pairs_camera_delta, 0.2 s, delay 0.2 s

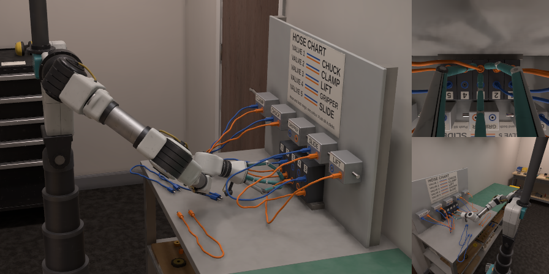R 257 160 2396, 90 24 37, -8 -74 66, 21, tips 0 -17 199, 15 9 200, -14 9 200. Base. Camera 1025, 1 -94 -34

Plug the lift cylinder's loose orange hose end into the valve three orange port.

position x=+0 y=-1 z=+0 rotation rx=+0.1 ry=+0.0 rz=-0.1 grip=-16 thumb thumb_x=+0 thumb_y=+8 thumb_z=+0 index index_x=-8 index_y=-5 index_z=+0 middle middle_x=+8 middle_y=-5 middle_z=+0 | base forward=+0 left=+0 turn_left=+0.0
